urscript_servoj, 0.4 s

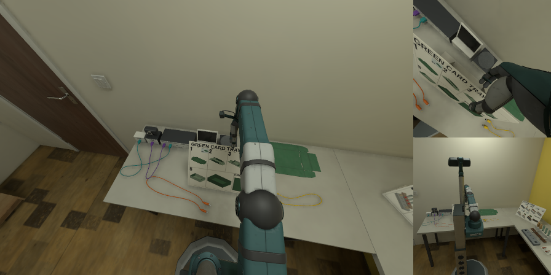R joints -95 66 28 86 4, -14 645 303, 1 -60 -80, -1 80 -60, 52, tips 15 13 125, 21 81 125, 4 80 125. Torso joints 735. Base. Head 100 54. Camera -73 245 877, -10 58 -81, 98 17 0
servoj([-1.6588, 1.1458, 0.4914, 1.5017, 0.0711])
rq_move(116)
set_thumb([0.015, 0.013, 0.125])
set_index([0.021, 0.081, 0.125])
set_middle([0.004, 0.080, 0.125])
set_torso([0.735])
set_base([0.000, 0.000, 0.0000])
set_head([1.7449, 0.9436])

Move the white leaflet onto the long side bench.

servoj([-1.6662, 1.1680, 0.5690, 1.4043, 0.0778])
set_thumb([0.015, 0.013, 0.124])
set_base([0.000, 0.000, -0.0003])
